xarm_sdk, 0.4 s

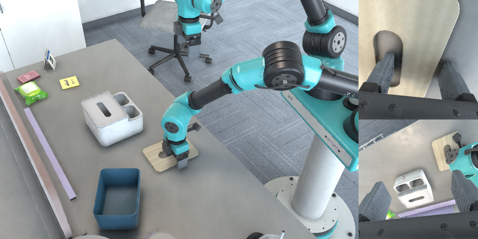R 612 -200 1109, 0 0 -100, 0 100 0, 94. L 719 -26 762, 0 0 -100, -19 98 0, 69. Camera 1012 817 1777, -25 -69 -68, -94 34 0
right.set_servo_cartesian([612.4, -199.9, 1109.4, 180.0, 0.0, -180.0])
right.set_gripper_position(850)
left.set_servo_cartesian([718.5, -25.9, 762.3, -179.8, 0.0, -168.8])
left.set_gripper_position(625)

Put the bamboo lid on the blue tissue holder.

left.set_servo_cartesian([718.4, -25.8, 762.1, -179.8, 0.0, -168.8])
left.set_gripper_position(562)
